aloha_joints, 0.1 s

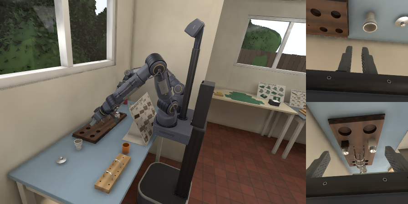R joints 14 59 28 62 -10 65 -88, 608 -93 184, -5 57 -82, -100 -8 0, 107. L joints 63 17 23 112 28 11 -72, 441 481 197, 61 5 -79, -8 100 0, 18. Torso joints 597. Base. Camera -175 1153 721, 31 -87 -37, -92 -38 11
[1.108, 0.292, 0.395, 1.958, 0.488, 0.198, -1.256, 0.16, 0.246, 1.026, 0.493, 1.081, -0.172, 1.137, -1.534, 0.98, 0.597, 0.000, 0.000, 0.000]

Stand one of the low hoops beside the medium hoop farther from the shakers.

[1.370, 0.281, 0.526, 1.961, 0.612, 0.277, -1.486, 0.16, 0.245, 1.026, 0.493, 1.081, -0.173, 1.136, -1.534, 0.98, 0.597, 0.000, 0.000, 0.000]
